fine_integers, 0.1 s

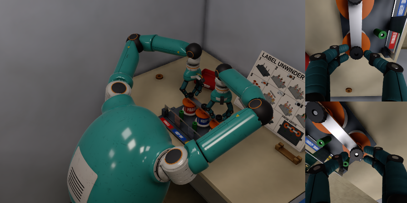R 458 13 980, 0 1 -100, 81 -58 0, 31, tips 0 -25 145, 12 23 146, -12 23 146. L 449 212 979, 0 1 -100, -100 2 1, 31, tips 0 25 145, 12 -23 147, -12 -23 147. Base. Camera -437 -959 2104, 39 68 -63, 86 -51 -2
45824,1296,97968,-27861,-14367,-116,3123,0,-2503,14504,1152,2343,14631,-1151,2317,14643,44909,21168,97949,-21946,22435,159,3075,0,2458,14525,1152,-2313,14673,-1151,-2340,14666,0,0,0

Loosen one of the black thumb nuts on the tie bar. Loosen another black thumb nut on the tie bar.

45712,1331,97995,-30608,-6822,-108,2446,0,-2112,14503,1151,1949,14630,-1152,1862,14642,44880,21124,97967,-15404,27402,68,2438,0,2326,14527,1152,-1820,14671,-1151,-1848,14665,10,1,1
